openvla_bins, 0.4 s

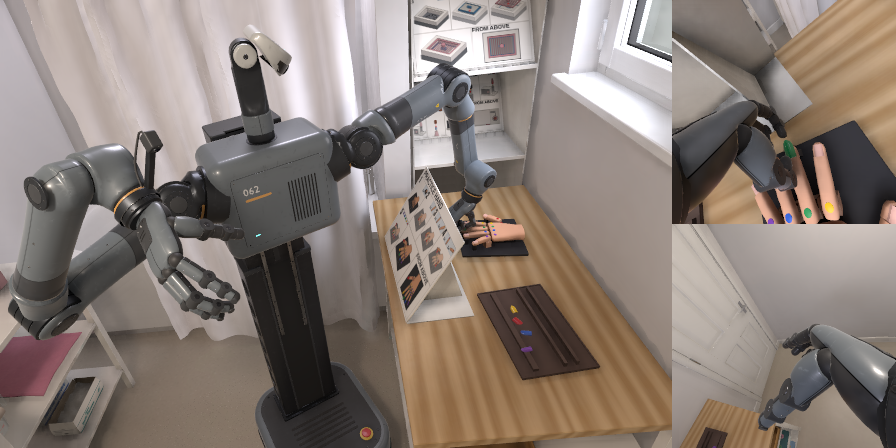R -145 57 622, 85 33 41, 5 72 -69, 96, tips 17 -13 122, 29 106 123, 6 107 125, -18 107 121. L 423 23 1509, 38 74 55, 92 -36 -16, 16, tips 17 -23 107, 26 -69 109, 6 -44 72, -13 -41 63. Base. Camera 953, -11 -82 -56

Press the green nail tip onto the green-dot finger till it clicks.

128 128 128 128 128 128 255 128 128 128 128 128 128 128 128 128 128 128 128 120 125 130 128 128 128 44 128 128 128 128 128 128 128 128 129 128 129 130 128 128 128
